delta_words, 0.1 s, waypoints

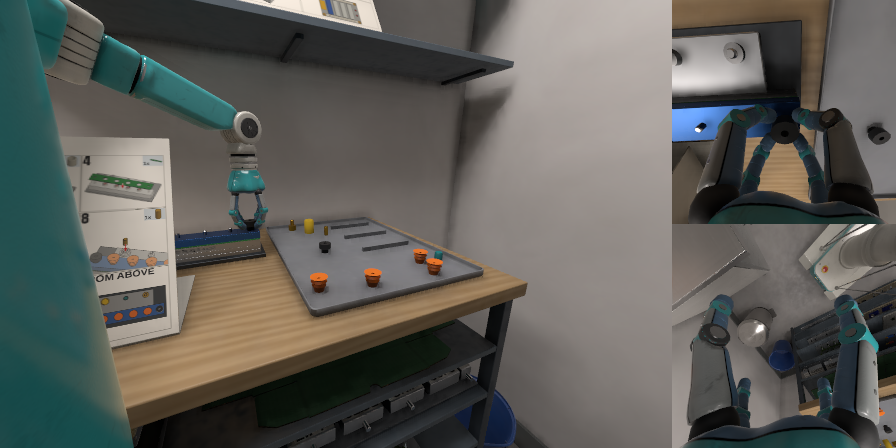R 400 74 7, 0 100 0, -64 0 77, 126, tips 0 -73 123, 72 0 123, 0 72 123, -72 0 123. L -210 157 597, 0 100 1, 42 -1 91, 29, tips 0 21 123, 21 0 123, 0 -21 123, -22 0 123. Base. Head 50 15. Camera 1118, 0 26 97, 100 0 0

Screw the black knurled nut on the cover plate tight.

R down 1t500500500i500500500m500500500 L right 1 tipaway 0 open 15t500508499i508500500m500493500r493500500 B500500500 E499500
